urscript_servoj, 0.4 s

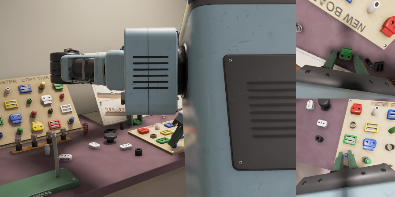R joints 118 -7 -103 119 52 -70 74, 296 166 29, 25 43 -87, 86 -50 0, 15. L joints 114 49 -91 94 85 -84 -82, 549 290 15, 0 0 -100, -80 60 0, 50. Torso joints 355. Base. Camera -629 264 397, 97 -2 -24, -2 -100 0
servoj([2.0630, -0.1157, -1.7917, 2.0768, 0.9156, -1.2264, 1.2967]) # right
rq_move(220) # right
servoj([1.9912, 0.8573, -1.5917, 1.6353, 1.4873, -1.4682, -1.4274]) # left
rq_move(138) # left
set_torso([0.355])
set_base([0.000, 0.000, 0.0000])

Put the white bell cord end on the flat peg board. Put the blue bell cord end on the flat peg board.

servoj([2.0619, -0.1153, -1.7951, 2.0782, 0.9124, -1.2212, 1.2912]) # right
rq_move(195) # right
rq_move(187) # left
set_base([0.000, 0.000, 0.0001])
